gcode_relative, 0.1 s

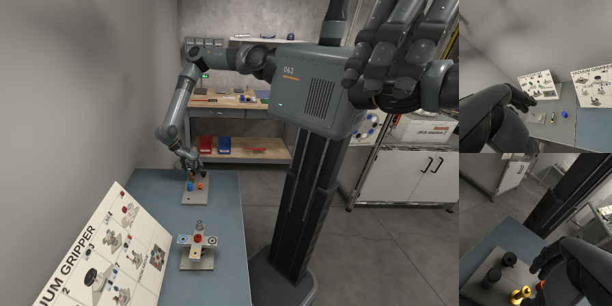R 285 -409 91, 0 0 -100, -70 71 0, 38, tips 17 19 123, 26 73 125, 6 74 125, -13 40 67. L 435 257 659, 0 0 -100, -100 0 0, 96, tips 17 13 122, 29 -106 123, 6 -107 125, -18 -107 121. Base. Camera 743 333 700, -59 -62 -51, -74 67 4

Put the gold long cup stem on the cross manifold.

T1 G91 G1 X0.4 Y0.0 Z-8.6 A0.7 B0.5 C-0.1 S29.5
T1 M100 (index) -0.1 -1.2 -0.5
T1 M100 (middle) 0.0 -1.2 -0.5
